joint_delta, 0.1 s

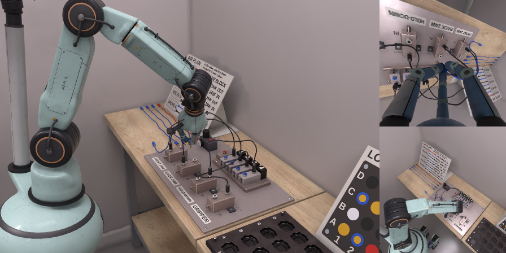R joints 34 7 117 36 59 -121, 368 -120 168, 18 39 -90, 37 82 43, 8, tips 0 -8 147, 12 7 151, -13 7 150. Torso joints 255. Camera -279 -1015 755, 53 73 -44, 81 -59 -2

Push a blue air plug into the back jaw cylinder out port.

R516524500564516454492t500500501i496499499m503498499
